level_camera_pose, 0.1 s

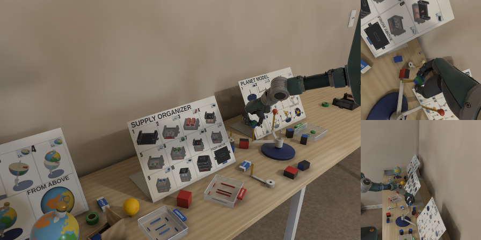R 316 565 1118, 19 95 25, -84 3 55, 23, tips 14 28 124, 24 65 125, 5 66 124, -10 43 56, -22 42 51. Base. Camera 709, -1 44 90, 100 2 0
R579641529519595525416503555023t500500500i500500500m500500500r500500500l500500500 B500500500

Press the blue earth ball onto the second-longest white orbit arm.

R579641529519595525416503555008t502517495i499492498m500493497
